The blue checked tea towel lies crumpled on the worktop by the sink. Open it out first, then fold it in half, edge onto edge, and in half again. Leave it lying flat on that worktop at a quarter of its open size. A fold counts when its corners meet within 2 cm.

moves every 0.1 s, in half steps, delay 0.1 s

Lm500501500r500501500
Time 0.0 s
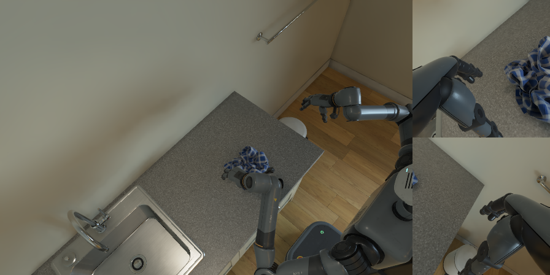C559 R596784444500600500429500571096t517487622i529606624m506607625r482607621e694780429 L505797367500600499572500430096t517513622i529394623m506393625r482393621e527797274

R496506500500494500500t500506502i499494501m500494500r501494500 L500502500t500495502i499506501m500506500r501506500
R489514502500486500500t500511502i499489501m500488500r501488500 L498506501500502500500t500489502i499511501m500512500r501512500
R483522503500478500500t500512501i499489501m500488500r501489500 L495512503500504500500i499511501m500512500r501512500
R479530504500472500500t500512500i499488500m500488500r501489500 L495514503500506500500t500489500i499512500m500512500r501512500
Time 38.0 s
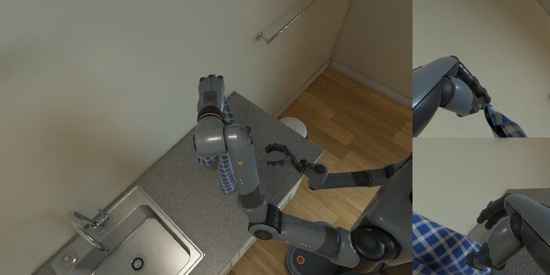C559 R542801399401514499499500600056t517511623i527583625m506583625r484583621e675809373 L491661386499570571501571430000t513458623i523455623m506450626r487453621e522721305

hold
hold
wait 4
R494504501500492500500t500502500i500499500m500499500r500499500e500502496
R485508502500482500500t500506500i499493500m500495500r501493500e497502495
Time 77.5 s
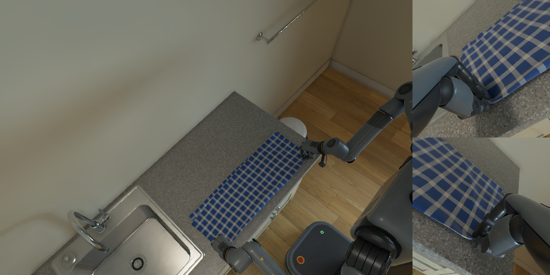C559 R591837415500600500428500570000t516538623i524549624m506551624r487547621e682748434 L485836307500600500572500430000t515462624i524451625m506450624r487452621e573792236

Lt502503498i501489501m500489500r498479502
Lt502521500i502476501m500476501r497470501
Lt502525501i502475500m500473501r498481499
Lt501520501i502480499m500481500r499492498
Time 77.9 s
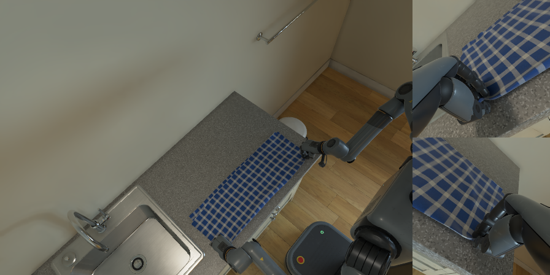C559 R591837415500600500428500570000t516538623i524549624m506551624r487547621e682748434 L485837307500600500572500430021t517473624i525436625m506434625r485428623e573792236

Lt500507499i502484497m500489499r500496499
Lt500501499i501493498m500494499
Li500500501
Li500504501
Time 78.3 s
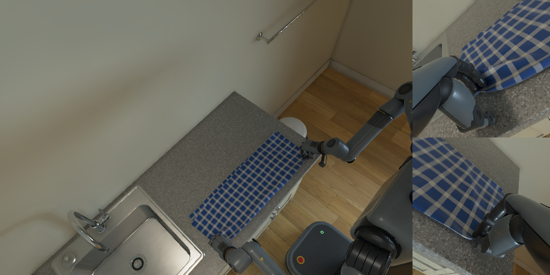C559 R591837415500600500428500570000t516538623i524549624m506551624r487547621e682748434 L485837307500600500572500430050t517485623i527418623m506418624r485422621e574792236

Li500504501m500503501
Lm500504501
hold
Lm500502500
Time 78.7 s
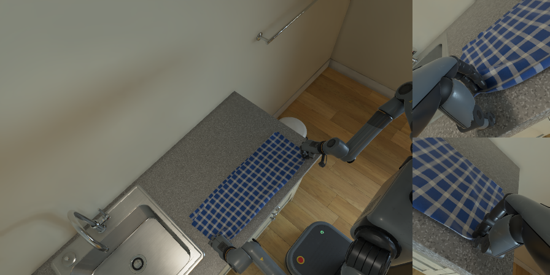C559 R591837415500600500428500570000t516538623i524549624m506551624r487547621e682748434 L485837307500600500572500430047t517485623i526422625m506421625r485422621e573792237

L500496500m500502500
L498472501
L490448506
L463446521m500499500
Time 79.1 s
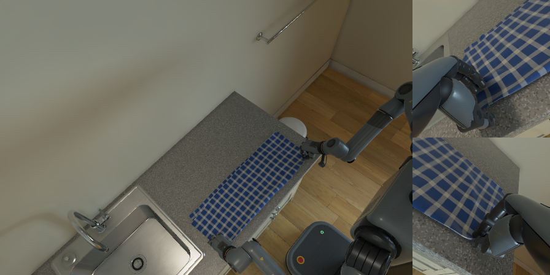C559 R591837415500600500428500570000t516538623i524549624m506551624r487547621e682748434 L485833307500600500572500430046t517485623i526422625m506423625r485422621e573791236

L436458533m500499500
L416476543
L406490547
L408496545
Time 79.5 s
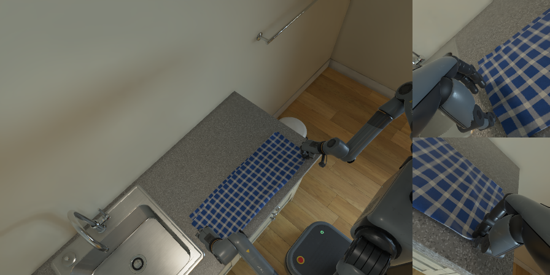C559 R591837415500600500428500570000t516538623i524549624m506551624r487547621e682748434 L470825314500600500572500430046t517485623i526422625m506422625r485422621e560789242

L412496543
L428496536
L448496526
L472498515
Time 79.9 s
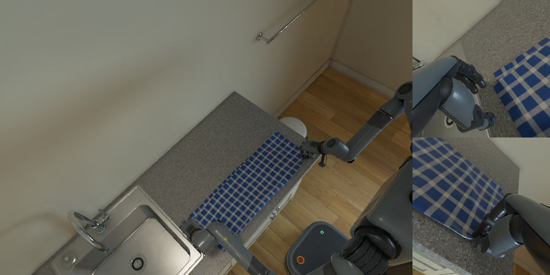C559 R591837415500600500428500570000t516538623i524549624m506551624r487547621e682748434 L452824322501600500572500431046t517485623i526422625m506422625r485422621e544785256

hold
hold
hold
hold
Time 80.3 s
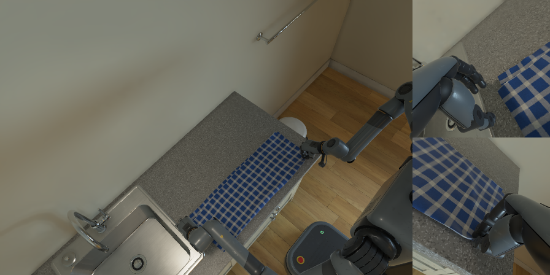C559 R591837415500600500428500570000t516538623i524549624m506551624r487547621e682748434 L450824323500600500572500431046t517485623i526422625m506422625r485422621e542784259

L506510506494502501500
L509520511485502502500
L514526515478502507500
L517530515476500508500
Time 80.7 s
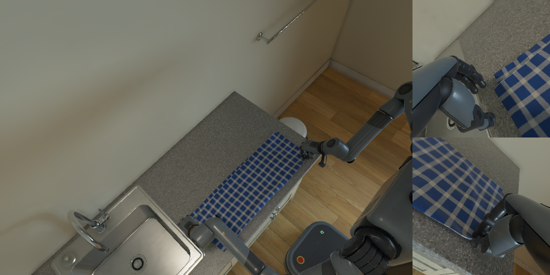C559 R591837415500600500428500570000t516538623i524549624m506551624r487547621e682748434 L451827325499600493571496430046t517485623i526422625m506422625r485422621e542784260

L513530513482500504500
L507528507488500503500
L504530502
L503532501
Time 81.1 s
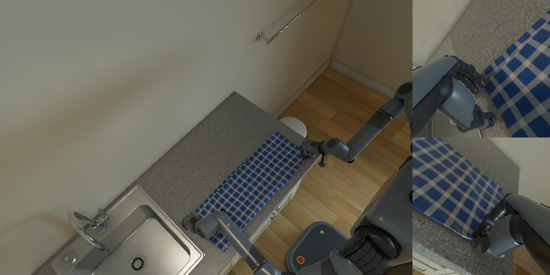C559 R591837415500600500428500570000t516538623i524549624m506551624r487547621e682748434 L453832327495598481572490431046t517485623i526422625m506422625r485422621e542786263

L500520500
hold
hold
hold
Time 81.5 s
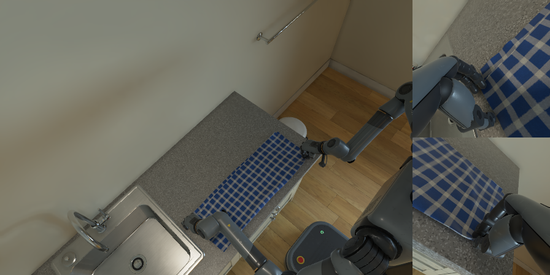C559 R591836415500600500428500570000t516538623i524549624m506551624r487547621e682748434 L454836327494598481572491431046t517485623i526423624m506422625r485422621e542787264

L495508508i500498500
L490508518i500498501
L486508523i500496501
L485506526
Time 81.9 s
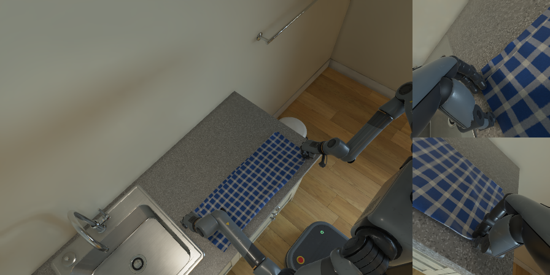C559 R591836415500600500428500570000t516538623i524549624m506551624r487547621e682748434 L452836329495598481572491431045t517485623i526425624m506422625r485422621e542786266

L485508526i501494501
L486508523
L491508512i501494501
L498508504i501494500
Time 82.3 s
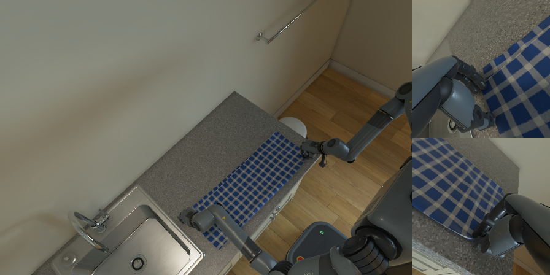C559 R591836415500600500428500570000t516538623i524549624m506551624r487547621e682748434 L449836334495598481572491431045t517485623i526424625m506422625r485422621e539785272

hold
Li501494500
R498500501 L500506500499502498500t500497500i500500501m500503500r500503500
R503496505 L499494498503510498500t500495500i500504500m500505500r500505500
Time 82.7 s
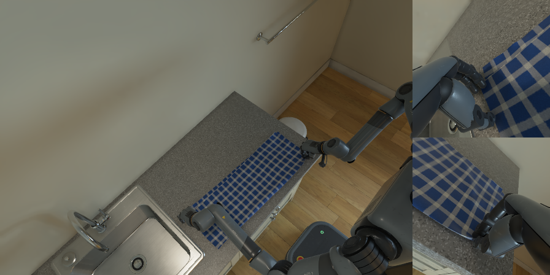C559 R591836415500600500428500570000t516538623i524549624m506551624r487547621e682748434 L449836334494598481572491431046t517485623i526422624m506422625r485422621e539785272

R509494511 L501480497508518497500i500505500m500505500r500505500
R514490515 L501462497513524499500t500500501i500502500m500501500r500504500
R518488514 L503452498514528500500t500493499i500504499m500502499r500505500
R519490516 L507458500513528499500t500499500i500502500m500501500r500501500
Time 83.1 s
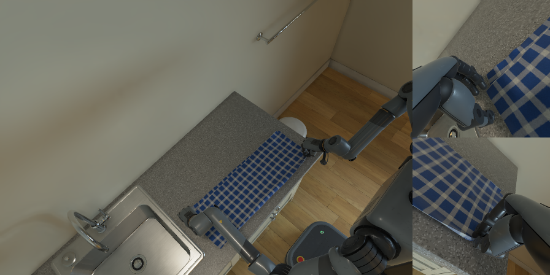C559 R593835418500600500428500570000t516538623i524549624m506551624r487547621e685746433 L449830334493599489561496421039t517481624i526426625m506427624r485428621e538784269

R517494515 L510472505511526498500t500496500i500503500r500503500
R513496513 L508484509506522499500t500490498i499507499m500504499r500498500
R512498511 L508490509501522497500t500501500i500500501m500501500
R514500510 L511494510499522498500i500498500m500499500
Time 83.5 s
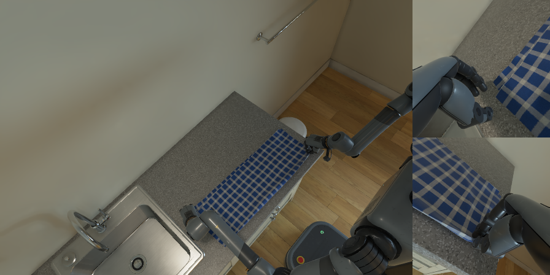C559 R597833421500600500428500570000t516538623i524549624m506551624r487547621e689743433 L451825336492600497544500410026t517473622i525432624m506430624r485429621e537781266

R515500512 L512496511499522498500t500506501m500498501
R516498511 L515496512499522498500
R514498510 L513496513502522499500
R514500510 L515500512501522497500
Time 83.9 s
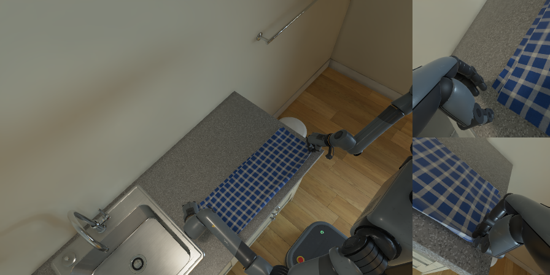C559 R600833423500600500428500570000t516538623i524549624m506551624r487547621e692741432 L453824338493600497529499404034t517478623i526428624m506428625r485427621e535779267

R514500510 L516500514499522498500
R515500512 L514498515499522498500
R515500512 L514498515500522500500
R514500510 L516498514500522500500
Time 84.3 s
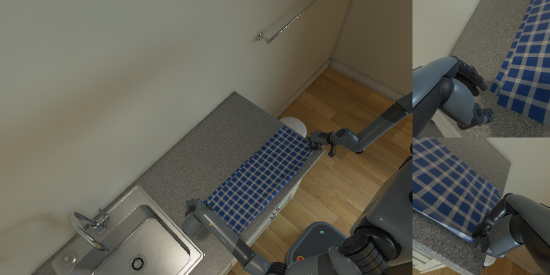C559 R603833425500600500428500569000t516538623i524549624m506551624r487547621e695739431 L456824342494600498512499401034t517478623i526428624m506428625r485427621e533778270

R514500510 L516500514501522497500
R514498510 L515498512501522497500
R515498512500502500500 L513498513499522498500
R514500510 L516500514499522498500
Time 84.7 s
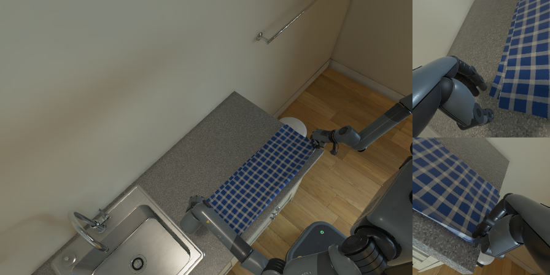C559 R606833428500600500428500570000t516538623i524549624m506551624r487547621e698737430 L459824344494600499495499400034t517478623i526428624m506428625r485427621e532777273

R514500510 L516498514499522498500
R515500512 L516498514500522500500
R516500511e507484496 L514498515502522499500
R515500509 L516500514501522497500
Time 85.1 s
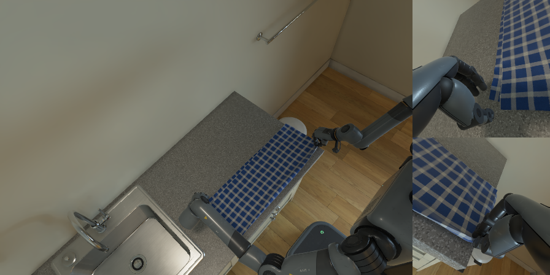C559 R609833430500600500429500570000t516538623i524549624m506551624r487547621e701735428 L463823348495600500479499402034t517478623i526428624m506428625r485427621e530775276

R514498510 L514498515499522498500
R514498510 L513498513499522498500
R515500512 L516498514499522498500
R515500512 L516498514500522500500
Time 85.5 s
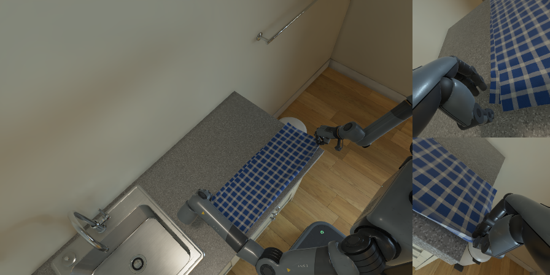C559 R612833433500600500429500570000t516538623i524549624m506551624r487547621e702733427 L466823351497600500462499407034t517478623i526428624m506428625r485427621e529773281

R514500510 L516498514500522500500
R514500510 L516498514499522498500
R515500509 L513500513499522498500
R515500509 L513500513499522498500
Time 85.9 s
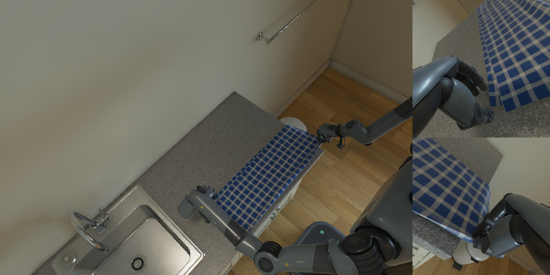C559 R615833435500600500429500570000t516538623i524549624m506551624r487547621e705731426 L469823354497600501447499415034t517478623i526428624m506428625r485427621e528772286

R514498510 L516500514499522498500
R511498510 L513498513500518500500
R509500506 L511496510500514500500
R507500503 L507500503499508498500
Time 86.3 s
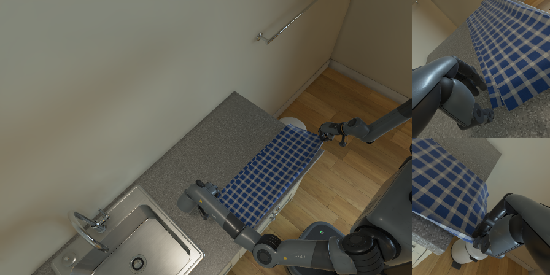C559 R618833437500600500429500570000t516538623i524549624m506551624r487547621e707730425 L472823357498600501435499424034t517478623i526428624m506428625r485427621e527769292

L501500502
hold
hold
hold
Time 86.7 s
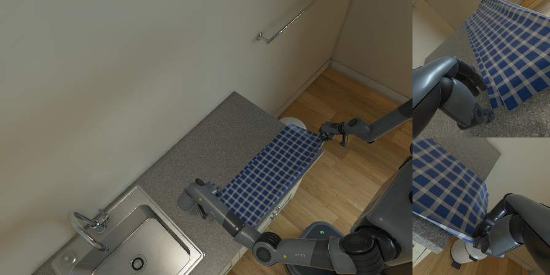C559 R618833438500600500429500570000t516538623i524549624m506551624r487547621e707729424 L472823357499600500433499425034t517478623i526428624m506428625r485427621e527768294

hold
hold
L501498497
hold
hold
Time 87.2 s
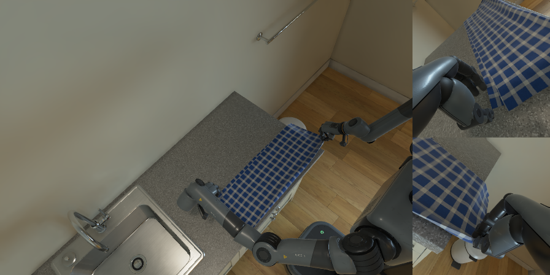C559 R618833438500600500429500570000t516538623i524549624m506551624r487547621e707729424 L472823357499600500434499425034t517478623i526428624m506428625r485427621e527768293

hold
L514512515500504500500
L528524530500506500500
L537530541499508498500
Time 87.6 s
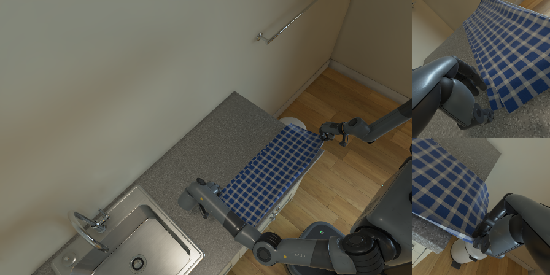C559 R618833437500600500429500570000t516538623i524549624m506551624r487547621e707729424 L474825359499600500432500427034t517478623i526428624m506428625r485427621e527769294

L538534542499510498500
L530536533
L519536519502504499500
L510538508
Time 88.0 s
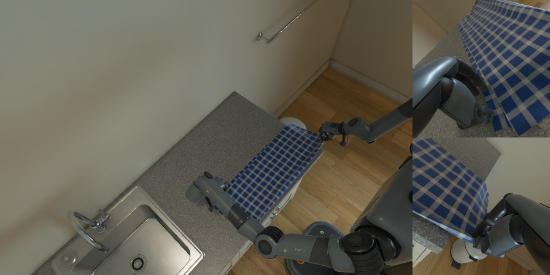C559 R618833438500600500429500570000t516538623i524549624m506551624r487547621e707729424 L481832367500600500428500430034t517478623i526428624m506428625r485427621e530772299

L502534503
L500520500
hold
L499506498
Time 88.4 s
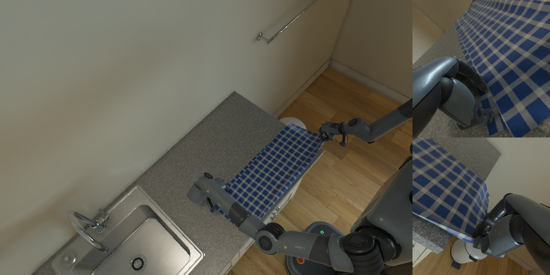C559 R618833437500600500429500570000t516538623i524549624m506551624r487547621e707729424 L482837367500600501428501431034t517479623i526428624m506428625r485427621e531772303

L499506498
Lt500497500i500501500m500503500r500504500
R498500501 Lt500495500i500504500m500505500r501506500
Lm500505500r501506500
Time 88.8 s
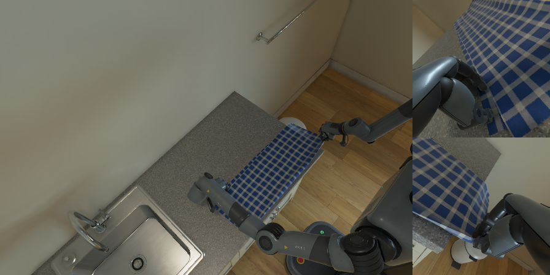C559 R618833437500600500429500570000t516538623i524549624m506551624r487547621e707729424 L482837367500600501428500431032t517478623i526429624m506429625r485430621e531772303

Lt500496500i500504500m500505500r501506499
Lt500496500i500504500m500505500r501506499
Li500504500m500505500r501506500
Lt500496500i500504500m500505500
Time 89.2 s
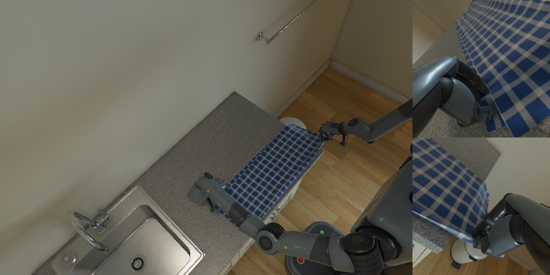C559 R618833438500600500429500570000t516538623i524549624m506551624r487547621e707729424 L482837367500600501428500431022t517473623i525433624m506436625r486438621e531772303

Lt500496500i500504500m500505500r500505500
Lt500496500i500505500m500505500r500506500
Lt500496500i500505500m500505500
Lt500496500i499505500m500505500r500505500
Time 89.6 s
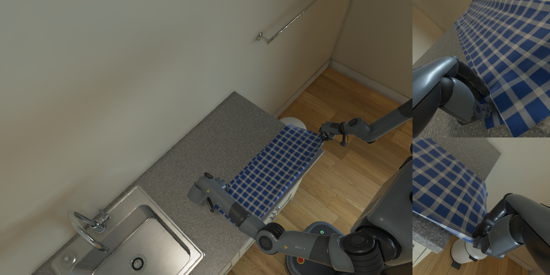C559 R618833438500600500429500570000t516538623i524549624m506551624r487547621e707729424 L482837368500600501428501431013t517469623i525437625m506442625r487444621e531772303

Lt500496500i499506500m500505500r501506500
Lt500496500i499506500m500506500r501506500
L498506497498500501500t500495500i499507499m500506499
Lt500495500i499507499m500506499
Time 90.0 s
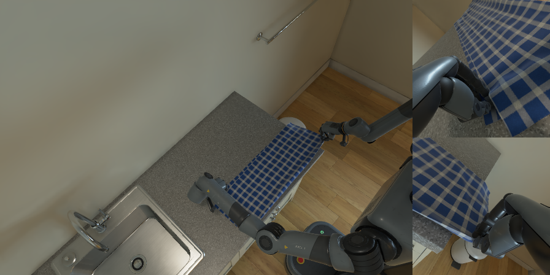C559 R619833438500600500429500570000t516538623i524549624m506551624r487547621e707729424 L482837368500600501428501431003t517465624i524443625m506448625r487451621e531772303

Lt500495500i499507499
Lt500497499i499507499r500501500
Lm500502499
Lt502484495i499509496m500506497
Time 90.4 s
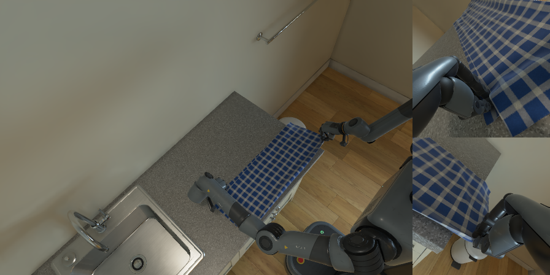C559 R618833438500600500429500570000t516538623i524549624m506551624r487547621e707729424 L482837368500600501428500431000t516465624i524447626m506450626r487452621e531772303

Lt504471489i499515493m500509495
Lt505463482i498519490m500512493
Lt505465483
hold
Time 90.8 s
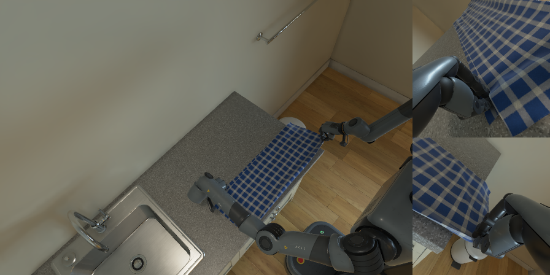C559 R618833438500600500428500570000t516538623i524549624m506551624r487547621e707729424 L482837368500600501428500431000t516462624i524448625m506449626r487453621e531772303

hold
R500496500t505529487i499484492m500494496r500502501 L500484496500490500500
R500490500t502511495i500499498m500505499r499512502 L501458494503480501500
R499484498t501490500i502517501m500518501r498521501 L504428491507472503500e499520418
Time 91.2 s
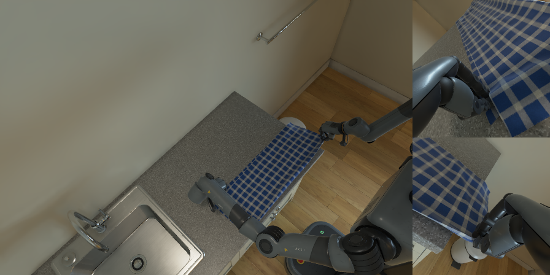C559 R618833438500600500429500570000t516538623i524549625m506551624r487548621e707729424 L482836367500600500430500429000t516462624i524448625m506449626r487453621e531773300

R501480497t501482501i502521500m500520501r498522499 L508412486507466503500
R502478499t501478502i502521500m500516501r499514499 L510406486508464502500
R500480500t500488501i501511500r499507499 L510406489508464502500
R498482501t500497500i500503500m500502500 L506408491507464503500
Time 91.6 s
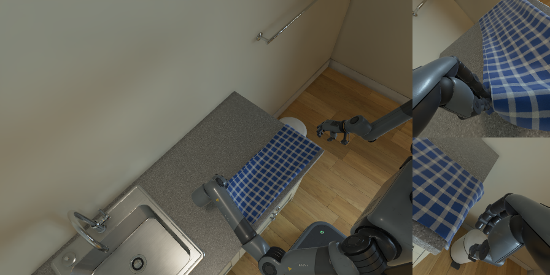C559 R618828437500600500429500570035t517521624i526572625m506572625r485572621e708727423 L484816365496600506451503413000t516462624i524448625m506448626r487453621e532777283

R498482501r500501500 L505408492508464502500
R497482499 L506408494508464502500
R496480498500498500500 L508408495508464502500
R496482498500494500500 L508414495509464499500
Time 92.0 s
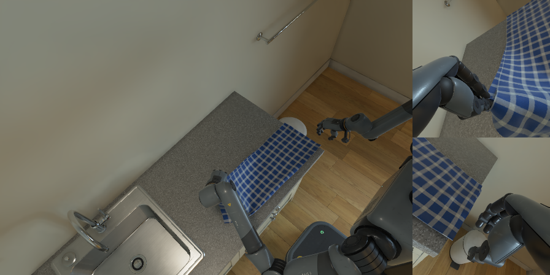C559 R618824437500600500428500570036t517520624i526573625m506573625r485573621e710724422 L485796364491599509477507403000t516461624i524448625m506449626r487453621e533777272

R494482499500490500500 L505420497511466498500
R493482500500488500500 L503426498513466499500
R490482499500486500500 L504426500513466499500
R491484496500486500500 L506426501512466497500
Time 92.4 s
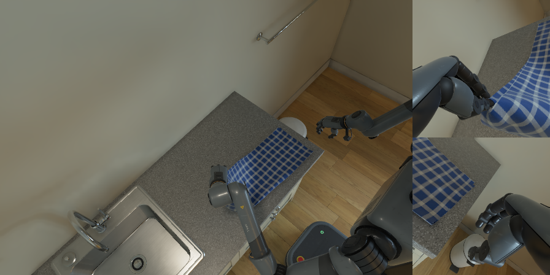C559 R616820437500600500423500564036t517520624i526573625m506573625r485573621e711722421 L486778364488598515503516401000t516461623i524448625m506449626r487453621e533777268

R492484498500486500500 L504426502512466497500
R490484499500486500500 L506426501513466499500
R489484497500486500500 L506426501513464499500
R489484497500486500500 L504426502513464499500
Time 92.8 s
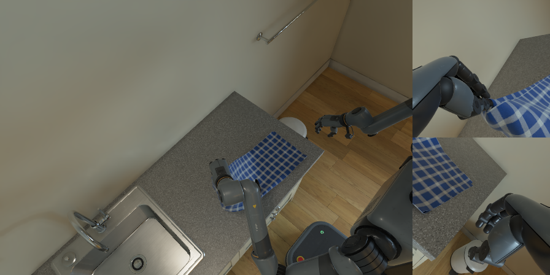C559 R614816437501600500417500555036t517520624i526573625m506573625r485573621e711721420 L487762364485596522528525407000t516461623i524448625m506449626r487453621e532775268

R489482497500486500500 L504428502513466499500
R489484497500486500500 L507426503513466499500
R489484497500486500500 L507426503512466497500m500513493
R489484497500486500500 L505426504513466499500
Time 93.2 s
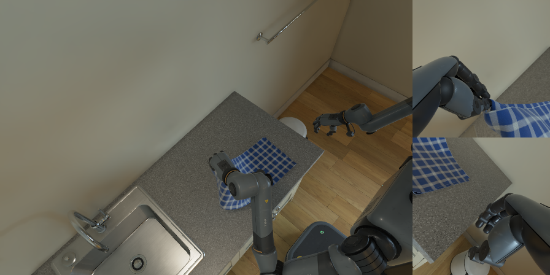C559 R612813436501600500411500546036t517520624i526573625m506573625r485573621e711719420 L488746365479594526551533421000t516461623i524448625m506449626r487453621e530772271

R489486497500488500500 L506428506512466500500
R488486496500488500500 L506428506512466500500
R488486496500486500500 L507426507513466499500
R486486497500486500500 L505428508516466495500
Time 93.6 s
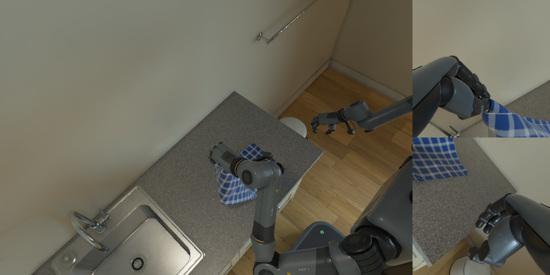C559 R609810435501600500407500537036t517520624i526573625m506573625r485573621e711719420 L489730366472592529570540440000t516461623i524448625m506449626r487453621e525765278

R486488497500488500500 L506428510517468494500
R486488497500488500500 L506430510520472495500
R485488495500488500500 L505432511522474493500
R483488496500488500500 L506432513524474492500
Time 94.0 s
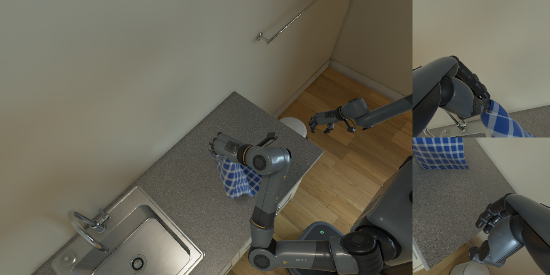C559 R606807435501600500404501528036t517520624i526573625m506573625r485573621e710718421 L490714369469588535583543464000t516461623i524448625m506449626r487453621e522756288

R483488496500488500500 L507432515526474493500
R485490495500488500500 L507432515525472494500
R484490493498490501500 L508432516524472492500
R482490494500488500500 L508430516524474492500
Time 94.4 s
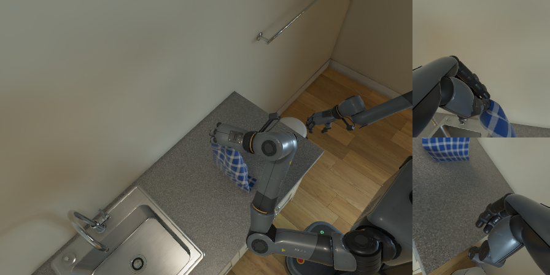C559 R602805434501600500402501519036t517520624i526573625m506573625r485573621e708718422 L491699372465582545590543491000t516461623i524448625m506449625r487453621e521748299

R482490494500488500500 L508432516525474494500
R482492494500490500500 L507434515525472494500
R482490494500488500500 L507432515524472492500
R483490496500488500500 L506432517524474492500
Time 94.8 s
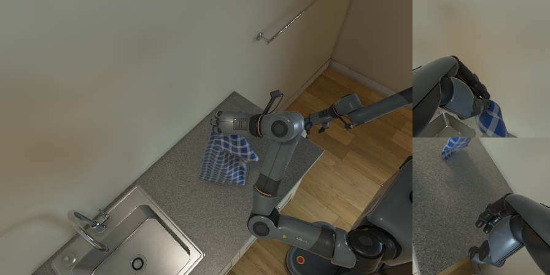C559 R598803432500600500401500511036t517520624i526573625m506573625r485573621e705718424 L492684376460575552591537517000t516461623i524448625m506449625r487453621e523737310

R483490496500488500500 L509432518525474494500e516432525
R482490494500488500500e484494508 L510432520525474494500e506408491
R484490493500490500500e482492509 L508430516524472492500e510394475
R482490494500490500500 L506432513525474491500e520400483
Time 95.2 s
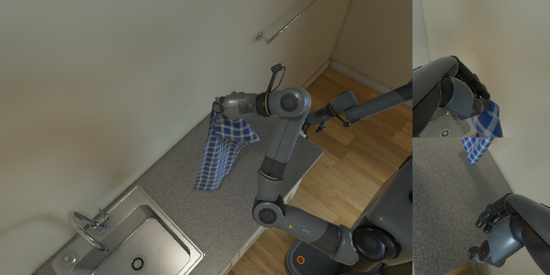C559 R594800432500600500400500502036t517520624i526573625m506573625r485573621e701718425 L493669381453568556587528541000t516461623i524448625m506449625r487453621e526720315

R484492493500488500500 L506432513526474493500e532412499
R483490496501488502500 L508434516525474494500e540424515
R486492497500490500500 L508440516522476493500e545438526
R489494497500492500500 L507454515517482494500
